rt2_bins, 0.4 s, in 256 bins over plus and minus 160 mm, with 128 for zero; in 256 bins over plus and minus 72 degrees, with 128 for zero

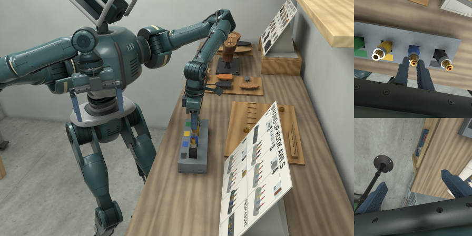R 428 -217 1115, 14 0 -99, 26 97 4, 110. L 429 133 947, 0 0 -100, 69 -72 0, 17. Base. Camera 1251 -540 1565, -71 51 -48, 59 80 -2

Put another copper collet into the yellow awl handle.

0 128 128 128 128 128 128 0 129 128 134 128 128 128 210 128 128 128
